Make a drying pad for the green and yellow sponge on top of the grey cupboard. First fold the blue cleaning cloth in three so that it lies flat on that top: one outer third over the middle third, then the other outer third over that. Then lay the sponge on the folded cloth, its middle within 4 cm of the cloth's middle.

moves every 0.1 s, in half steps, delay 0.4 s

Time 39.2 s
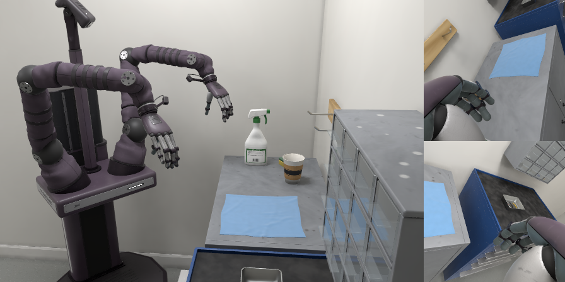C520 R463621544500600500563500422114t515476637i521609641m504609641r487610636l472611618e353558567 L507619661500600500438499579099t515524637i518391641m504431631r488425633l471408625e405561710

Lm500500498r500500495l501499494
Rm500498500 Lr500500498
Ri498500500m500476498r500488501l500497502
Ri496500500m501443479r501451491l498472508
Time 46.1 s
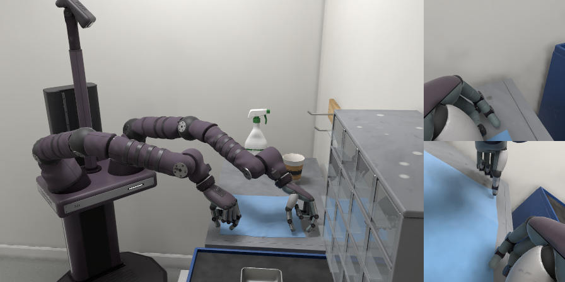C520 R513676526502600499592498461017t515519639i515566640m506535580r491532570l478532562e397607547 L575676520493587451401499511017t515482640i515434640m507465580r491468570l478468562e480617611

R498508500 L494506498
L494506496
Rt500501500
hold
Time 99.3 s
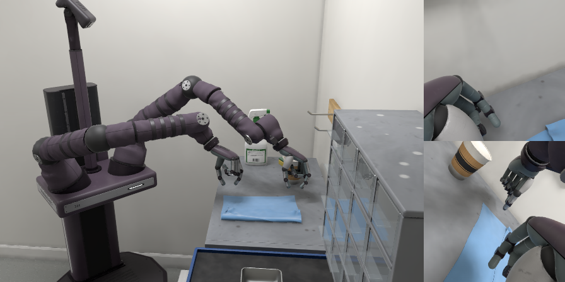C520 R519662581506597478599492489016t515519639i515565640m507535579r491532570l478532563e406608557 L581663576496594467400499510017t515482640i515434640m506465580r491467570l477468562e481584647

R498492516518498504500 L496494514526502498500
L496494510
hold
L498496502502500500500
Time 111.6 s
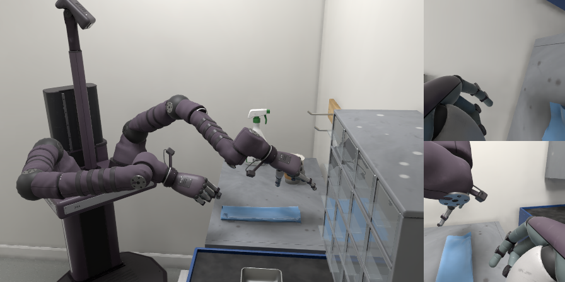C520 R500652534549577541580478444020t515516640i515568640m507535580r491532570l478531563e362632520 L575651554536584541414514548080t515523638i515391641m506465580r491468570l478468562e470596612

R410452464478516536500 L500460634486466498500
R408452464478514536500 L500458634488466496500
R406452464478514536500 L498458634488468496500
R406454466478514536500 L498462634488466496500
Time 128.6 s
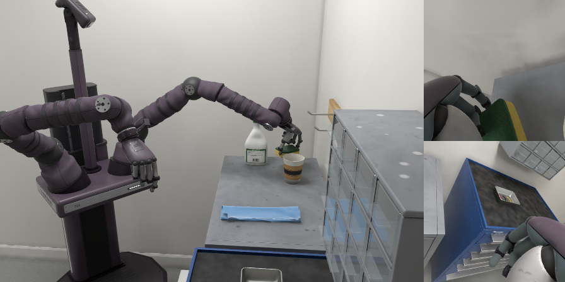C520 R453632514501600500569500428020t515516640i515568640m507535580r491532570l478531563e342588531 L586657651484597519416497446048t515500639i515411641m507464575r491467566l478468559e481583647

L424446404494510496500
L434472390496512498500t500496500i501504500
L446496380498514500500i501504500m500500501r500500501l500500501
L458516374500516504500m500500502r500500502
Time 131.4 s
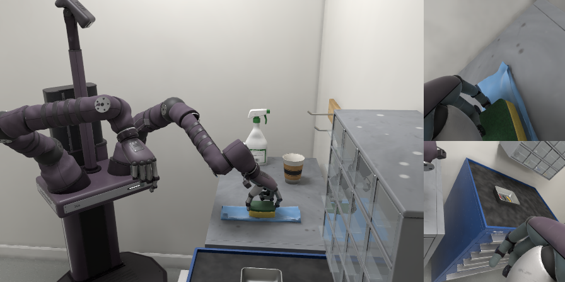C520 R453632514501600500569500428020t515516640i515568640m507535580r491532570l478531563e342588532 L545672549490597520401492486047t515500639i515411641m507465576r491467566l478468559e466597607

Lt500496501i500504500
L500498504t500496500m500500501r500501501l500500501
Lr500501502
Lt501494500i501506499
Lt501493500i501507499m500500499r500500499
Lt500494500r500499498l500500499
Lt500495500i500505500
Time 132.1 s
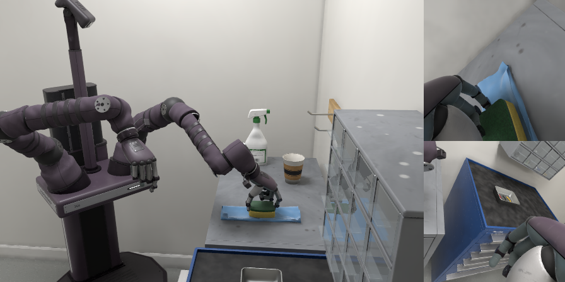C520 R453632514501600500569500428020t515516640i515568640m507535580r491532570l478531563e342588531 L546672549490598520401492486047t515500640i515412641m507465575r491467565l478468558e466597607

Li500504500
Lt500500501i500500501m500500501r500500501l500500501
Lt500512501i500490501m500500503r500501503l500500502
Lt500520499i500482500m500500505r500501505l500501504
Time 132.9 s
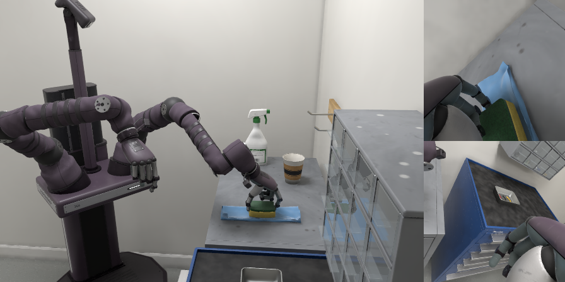C520 R453632514501600500569500428020t515516640i515568640m507535580r491532570l478531563e342588531 L546672549490598520401492486054t515505640i515408641m507465575r491467566l478468559e466597607

hold
L498496504i500501500
hold
L498478504
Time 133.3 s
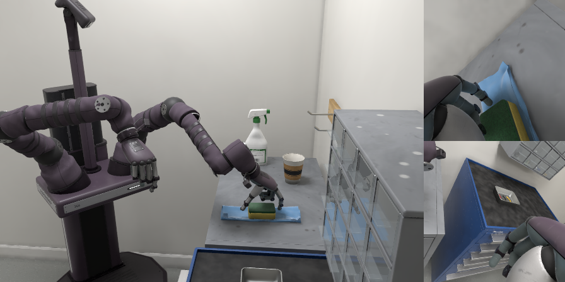C520 R453632514501600500569500428020t515516640i515568640m507535580r491532570l478531563e342588531 L546672549490598520401492486083t515526637i515390640m507465579r491467570l478469562e466597607

L496456502
L496426506
L494410514
L490400528
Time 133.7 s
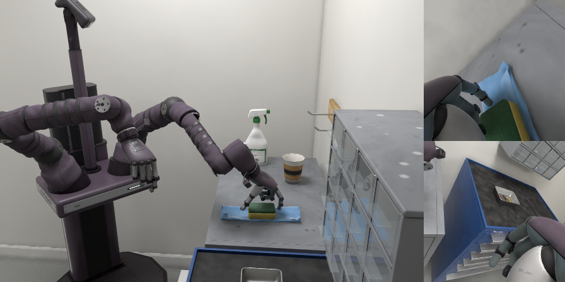C520 R453632514501600500569500428020t515516640i515568640m507535580r491532570l478531563e342588531 L546672549490598520401492486082t515525637i515391640m507465579r491467570l478468563e466596607

L482398544
L474404560e484422562
L468412576
L466422588
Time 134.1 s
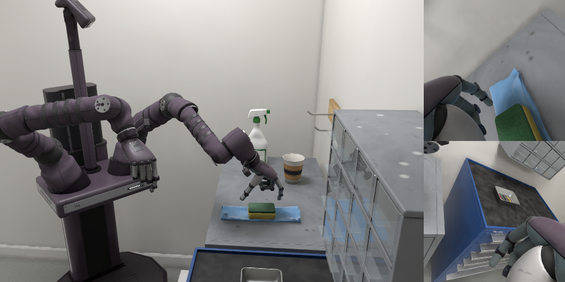C520 R453632514501600500569500428020t515516640i515568640m507535580r491532570l478531563e342588531 L545662550490598519401492487082t515525637i515391640m507465579r491467570l478468563e464593609

L462428596
L458430598
L456434600
L460442588
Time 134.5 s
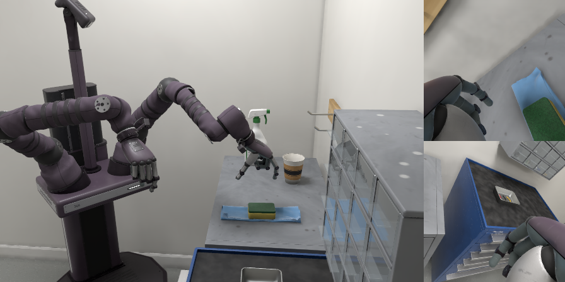C520 R453632514501600500569500428020t515516640i515568640m507535580r491532570l478531563e342588531 L541644560490598519401493486082t515525637i515391640m507465579r491467570l478468563e462580618

L468452570
L478468546
hold
hold
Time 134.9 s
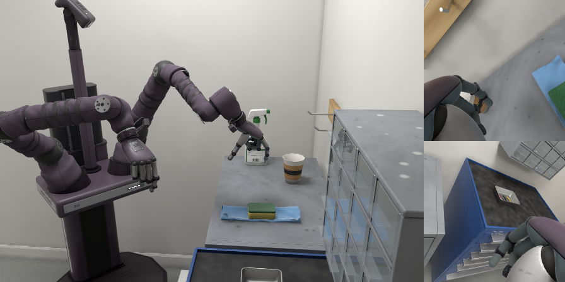C520 R453632514501600500569500428020t515516640i515568640m507535580r491532570l478531563e342588531 L535633576490598519401493487082t515525637i515391640m507465579r491467570l478468563e456566635

hold
hold
hold
hold
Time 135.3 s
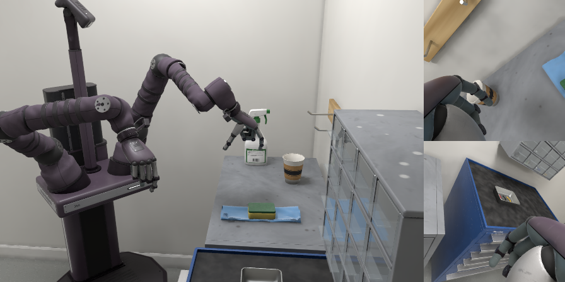C520 R453632514501600500569500428020t515516640i515568640m507535580r491532570l478531563e342588531 L531628584490598519401493487082t515525637i515391640m507465579r491467570l478468563e452560644

hold
hold
hold
hold
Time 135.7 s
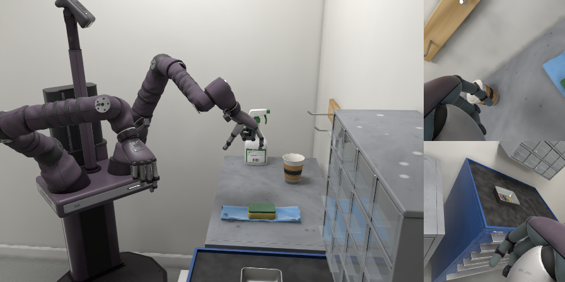C520 R453632514501600500569500428020t515516640i515568640m507535580r491532570l478531563e342588531 L531628584490598520401492486082t515525637i515391640m507465579r491467570l478468563e452560644

hold
hold
hold
hold
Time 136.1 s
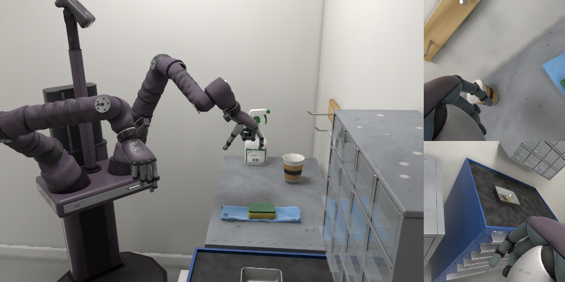C520 R453632514501600500569500428020t515516640i515568640m507535580r491532570l478531563e342588531 L531628584490598520401492486082t515525637i515391640m507465579r491467570l478468563e452560644

done
